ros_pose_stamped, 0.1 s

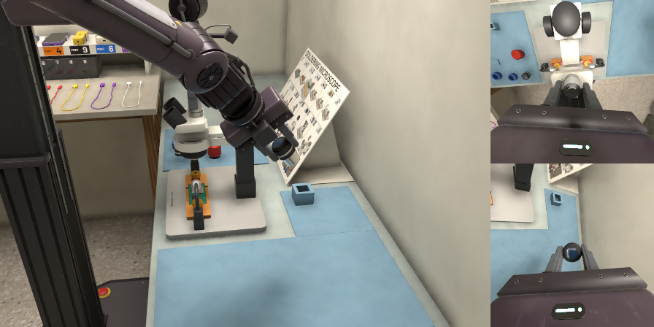R 424 -252 278, 56 35 -75, 80 0 60, 35. L 271 4 279, 0 0 -100, -16 -99 0, 41. Base. Camera 269 -968 655, 10 86 -49, 99 -12 -1
right_pose: {position: {x: 0.4237, y: -0.2521, z: 0.2780}, orientation: {x: 0.619, y: 0.702, z: 0.339, w: 0.100}}
right_gripper: {position: 0.0348}
left_pose: {position: {x: 0.2715, y: 0.0045, z: 0.2789}, orientation: {x: 0.997, y: -0.083, z: 0.000, w: 0.002}}
left_gripper: {position: 0.0410}
base: {forward: 0.0000, left: 0.0000, turn_left: 0.000}

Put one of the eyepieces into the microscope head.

right_pose: {position: {x: 0.4238, y: -0.2520, z: 0.2782}, orientation: {x: 0.619, y: 0.702, z: 0.339, w: 0.100}}
right_gripper: {position: 0.0179}
left_pose: {position: {x: 0.2716, y: 0.0043, z: 0.2784}, orientation: {x: 0.997, y: -0.083, z: 0.002, w: 0.004}}
left_gripper: {position: 0.0340}
base: {forward: -0.0001, left: 0.0001, turn_left: 0.000}
